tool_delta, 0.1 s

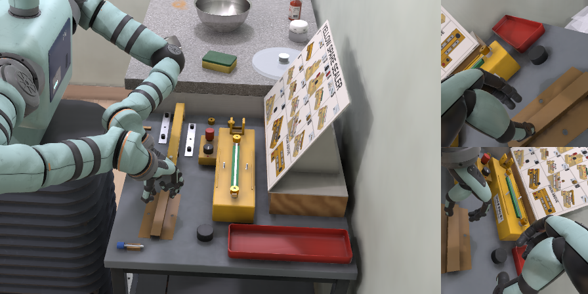R -95 817 912, 0 100 0, 75 0 66, 27, tips 13 12 94, 13 66 93, 5 37 61. L -105 916 1032, -1 99 -12, -100 0 9, 32, tips 13 -17 105, 18 -62 105, 3 -61 105. Base. Camera 1769, 2 60 80, 100 -4 0

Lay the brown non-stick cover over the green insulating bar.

R500497499501501498506t500497498i500504500m500500501 L503504516500501498500t500500500i500500500m500500500 B500500500
